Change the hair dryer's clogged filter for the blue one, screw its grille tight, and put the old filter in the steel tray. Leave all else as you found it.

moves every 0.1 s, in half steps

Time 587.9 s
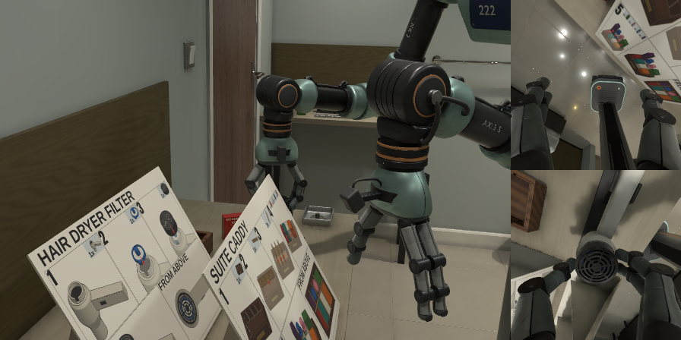C516 R512602530497600507596501527054t500464645i512535646m488535646e583548572 L546581409497600495455503589126t500575645i512426647m488426647e614543442

R502498501500588500500t500500501i500495500m500500501
R502498501502604501500t500501500i500499500
R502498501502608501500t500510498i500494499m500493499
R502498501500608500500t500520495i500488498m500485497
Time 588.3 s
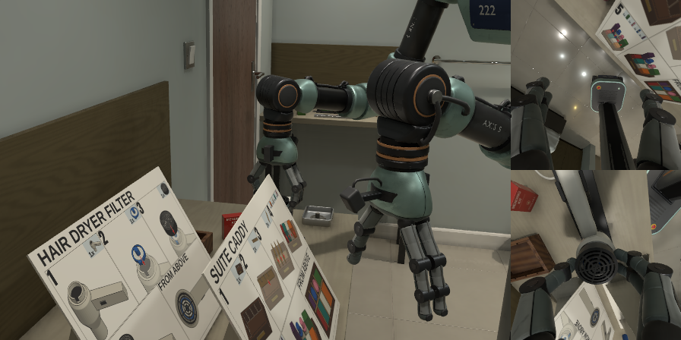C516 R511602533503600507584501446051t500466645i512533646m488535647e583548572 L546581409497600495455503589126t500575645i512426647m488426647e614543442

R502498501500608500500t500525493i500482496m500480496
R503498499500606500500i500482496m500481496
R504498500499608502500t500524492i500480495m500479495
R504498500499610502500
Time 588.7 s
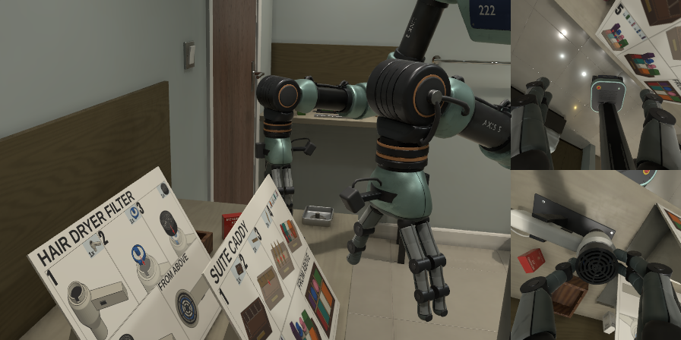C516 R512603535507600502519501402049t500468645i512532646m488534647e583548572 L546581409497600495455503589126t500575645i512426647m488426647e614543442

R503498499500608500500
R503498499501608498500
R503498499500608500500
R504498500502610501500
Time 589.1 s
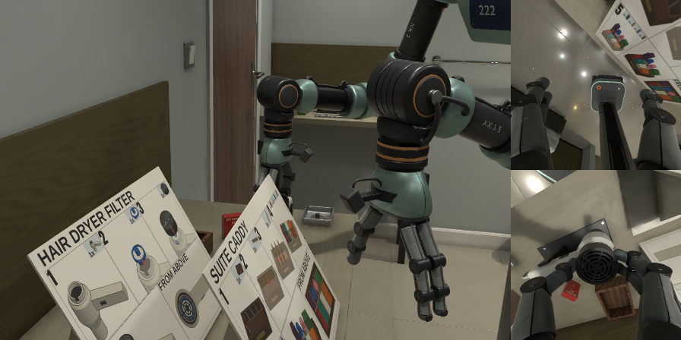C516 R514603536507600496441501419049t500468645i512532646m488534647e583548573 L546581409497600495455503589126t500575645i512426647m488426647e614543442

R504498500502610501500
R503498499500608500500
R503498499500608500500
R503498499500606500500
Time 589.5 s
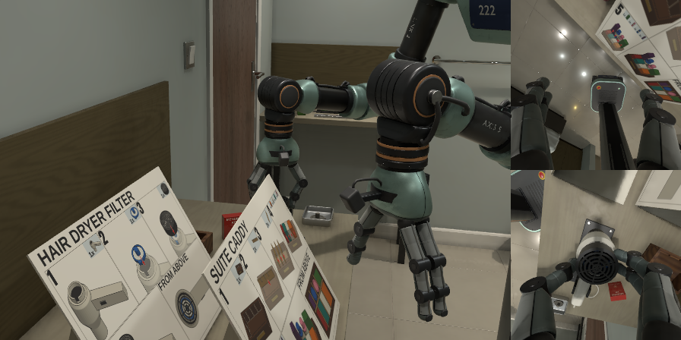C516 R517603534503600493401502487049t500468645i512532646m488534647e583548572 L546581409497600495455503589126t500575645i512426647m488426647e614543442

R503498499500608500500
R503498499500610500500
R502498501500608500500
R502498501500608500500
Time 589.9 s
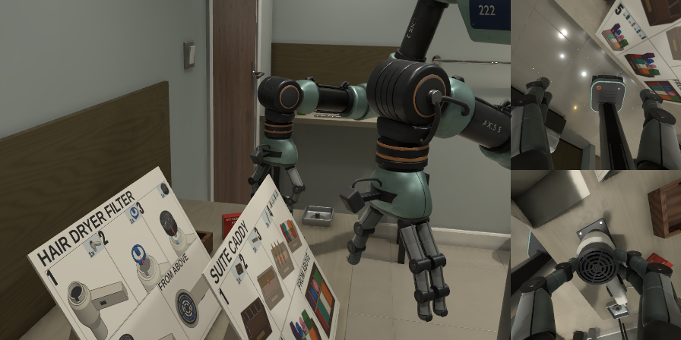C516 R517603532496600493424502564049t500468645i512532646m488534647e584549572 L546581409497600495455503589126t500575645i512426647m488426647e614543442

R504498502500610500500
R504498502500606500500
R502498501500608500500
R502498501500608500500
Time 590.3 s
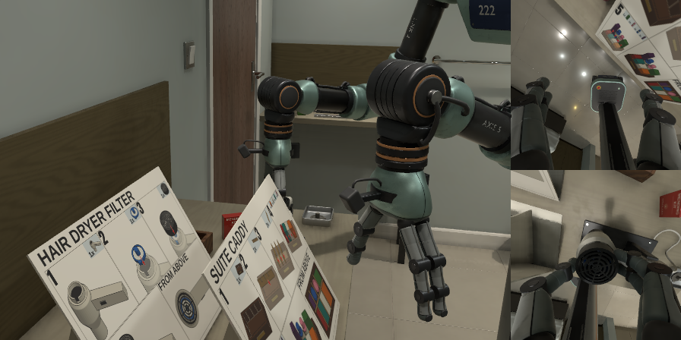C516 R516603530493600497485502599049t500468645i512532646m488534647e584549572 L546581409497600495455503589126t500575645i512426647m488426647e614543442

R502498501500608500500
R502498501500610500500
R500498500500600500500
R500498500500562500500
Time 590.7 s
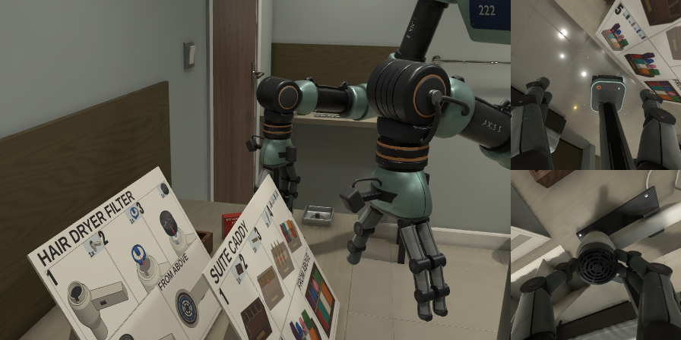C516 R513603530494600504564501577049t500468645i512532646m488534647e583549571 L546581409497600495455503589126t500575645i512426647m488426647e614543442

hold
R503498499
hold
Rt500518495i500485497m500484497
Rt500506499i500495499m500495499
Rt500499500i500501500m500501500
R503498499500498500500t500498500i500502500m500502500
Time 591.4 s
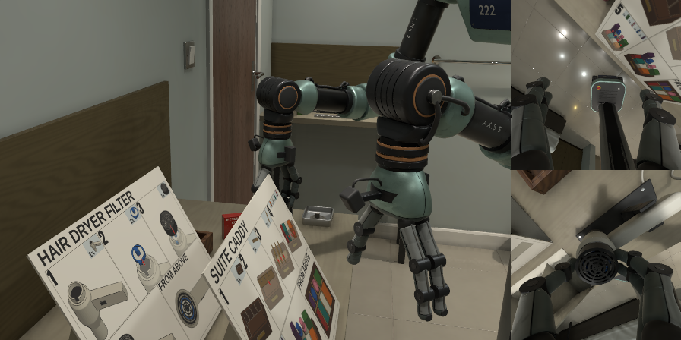C516 R513603530494600504567501574052t500466645i512534646m488535647e583549571 L546581409497600495455503589126t500575645i512426647m488426647e614543442

Rt500497500i500503500m500503500
R503498499500496500500t500496500i500504500m500504500
R503498499500486500500t500490500i500509500m500509500
R503498499499452502500t500492500m500506500
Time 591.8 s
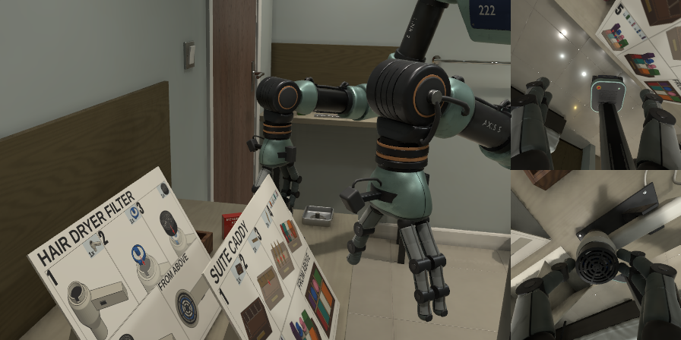C516 R514603529494600503559501580064t500459645i512540646m488541647e583549571 L546581409497600495455503589126t500575645i512426647m488426647e614543442

R503498499499420502500i500505500
R504496500500404500500
R504496500500402500500
R504498500500402500500
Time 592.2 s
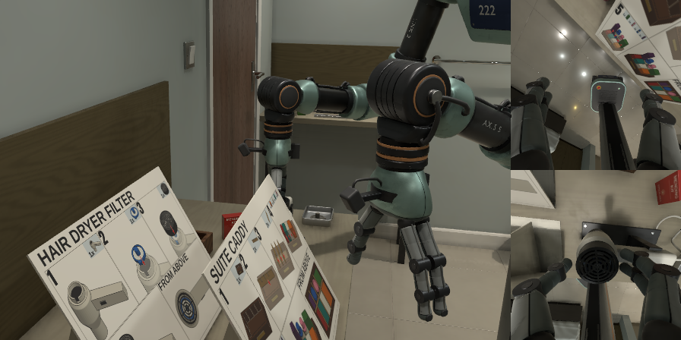C516 R516603530493600498492502600070t500456645i512542646m488543647e583549572 L546581409497600495455503589126t500575645i512426647m488426647e614543442

R504498502500400500500
R504498502500400500500
R502498501499402502500
R502498501499400502500
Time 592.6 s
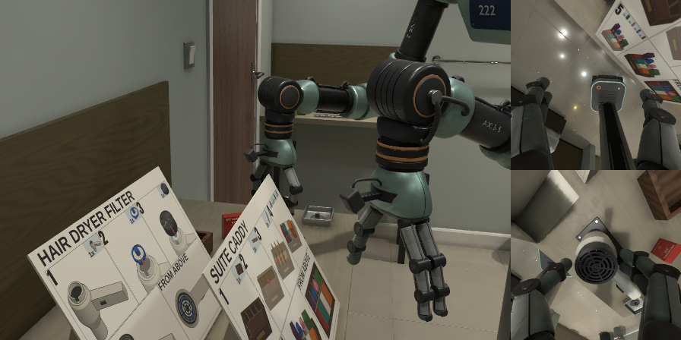C516 R517603532496600493426502567070t500456645i512542646m488543647e584548572 L546581409497600495455503589126t500575645i512426647m488426647e614543442

R504498502500408500500
R504498500500444500500
R503498499500480500500
hold
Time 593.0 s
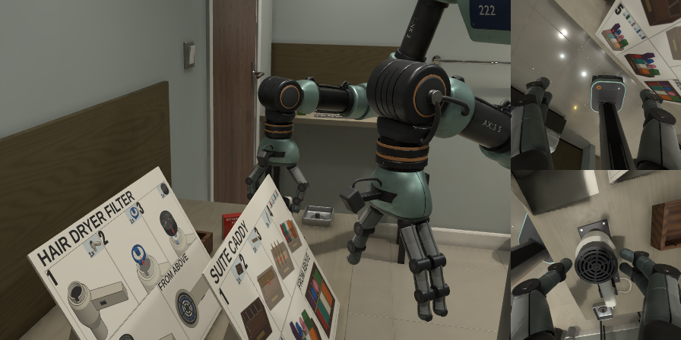C516 R517603533498600492408502538070t500456645i512542646m488543647e584548572 L546581409497600495455503589126t500575645i512426647m488426647e614543442

R503498499500500500500
hold
Rt500505500i500496500m500496500
Ri500495500m500495500
Rt500505500i500495500
R503498499500502500500t500505500i500495500m500495500
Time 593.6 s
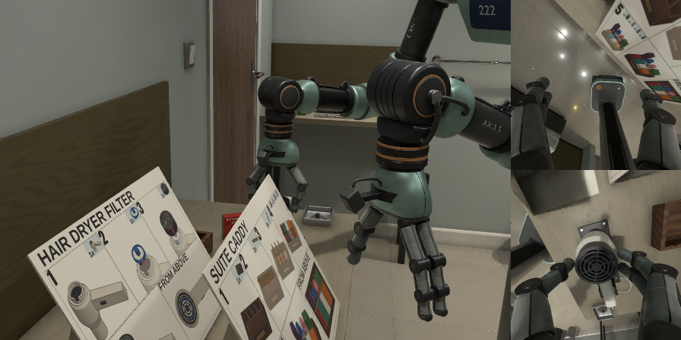C516 R517603533499600492408502538062t500460645i512539646m488539647e584548572 L546581409497600495455503589126t500575645i512426647m488426647e614543442

R503498499500504500500t500505500i500495500m500495500
R503498499500506500500t500505500i500495500m500495500
R503498499500512500500t500505500i500495500m500495500
R502498501500530500500t500500501i500500501m500495500
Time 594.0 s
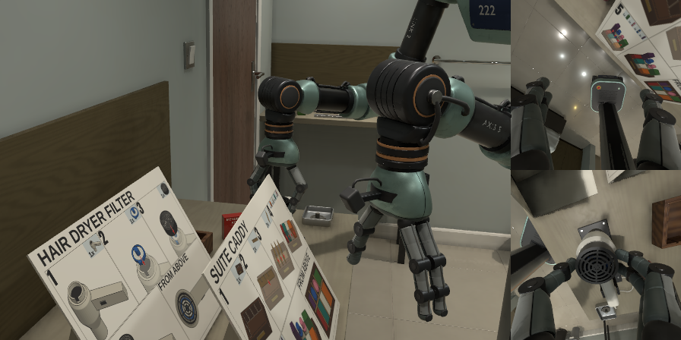C516 R517603533498600492410502543053t500465645i512535646m488535647e584548572 L546581409497600495455503589126t500575645i512426647m488426647e614543442

R502498501500550500500t500501500i500499500m500499500
R502498501502560501500t500510498i500493499m500493499
R501498498502562501500t500520495i500485497m500487497
R501498498500562500500t500526492i500481495m500482495
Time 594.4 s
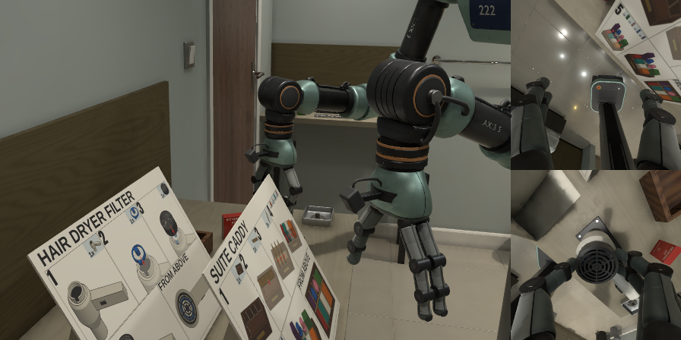C516 R517603532495600494435501576050t500466645i512534647m488533647e584549572 L546581409497600495455503589126t500575645i512426647m488426647e614543442

R500498500500562500500t500524493m500482496
R500498500499556502500t500525492i500479495m500480495
R503498499499550502500
R503498499500542500500t500524493
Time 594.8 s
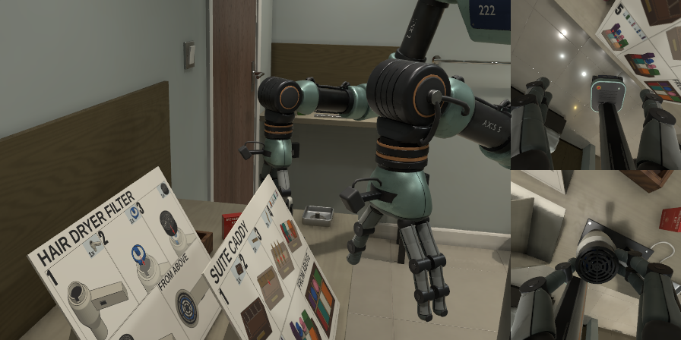C516 R516603530493600496472502596049t500467645i512533646m488533646e584549572 L546581409497600495455503589126t500575645i512426647m488426647e614543442

R503498499500538500500
R502498501500532500500
R502496501500526500500
R502496501500524500500
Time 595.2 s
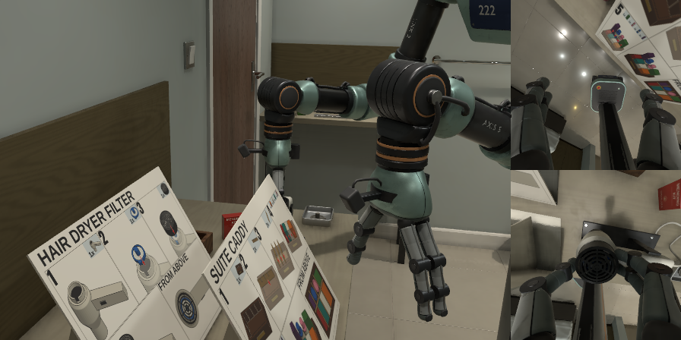C516 R516603530493600498496502600049t500467645i512533646m488533646e583549572 L546581409497600495455503589126t500575645i512426647m488426647e614543442

R502496501500522500500
R503496499500518500500
R504498500500512500500
R504498500500510500500
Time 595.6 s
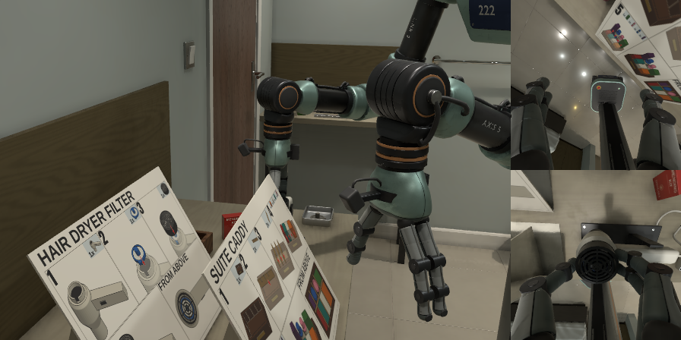C516 R515603530493600499509502600049t500467645i512533646m488533646e583549572 L546581409497600495455503589126t500575645i512426647m488426647e614543442

R503496499502508501500
R503498499502508501500
R503498499500500500500
hold
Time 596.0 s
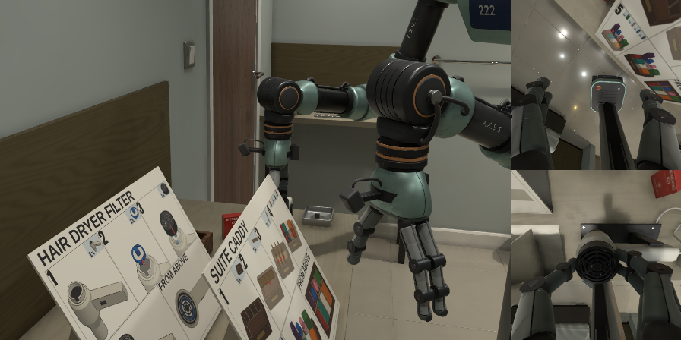C516 R515603530492600500510501599049t500467645i512533646m488533646e583549571 L546581409497600495455503589126t500575645i512426647m488426647e614543442

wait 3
Rt500520495i500484497m500484497
R502496501t500508498i500494499m500494499
Rt500499500i500501500m500501500
Rt500498500i500502500m500502500
R503496499500500500500t500497500i500503500m500503500
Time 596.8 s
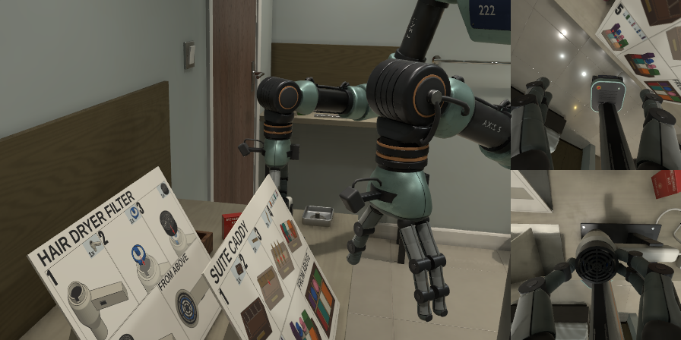C516 R515603530493600500510501599053t500465645i512535647m488534647e583549571 L546581409497600495455503589126t500575645i512426647m488426647e614543442

R503492499t500497500i500504500m500504500
R503474499t500488500i500511500m500511500
R504454500500502500500t500487500i500511500m500512500
R520440501t500490500m500509500
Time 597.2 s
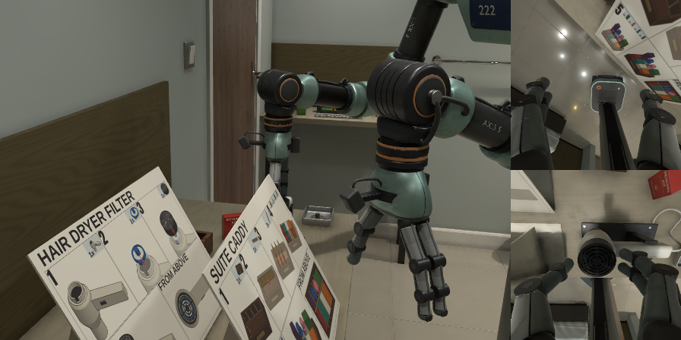C516 R515598530493600499510501599071t500456645i512543647m488543647e582548573 L546581409497600495455503589126t500575645i512426647m488426647e614543442

R542438501
R574450504
R596466506
R598476505
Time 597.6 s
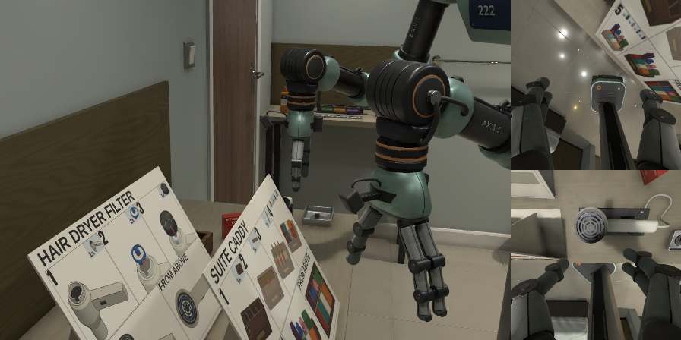C516 R529587530492600499510501599079t500451645i512547647m488547647e590547579 L546581409497600495455503589126t500575645i512426647m488426647e614543442

R589480502
R566486502
R539492502
R520496501
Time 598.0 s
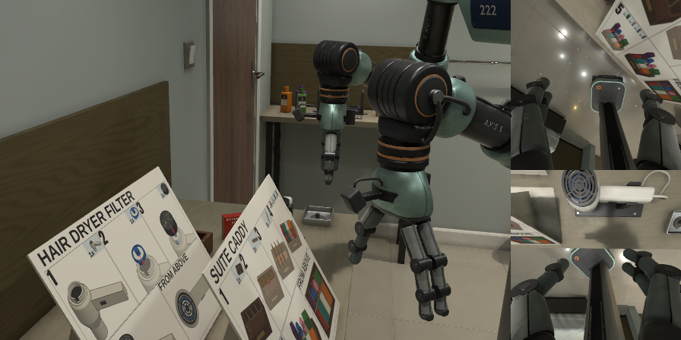C516 R544584531492600499510501599079t500451645i512547647m488547647e602546582 L546581409497600495455503589126t500575645i512426647m488426647e614543442

hold
hold
hold
hold
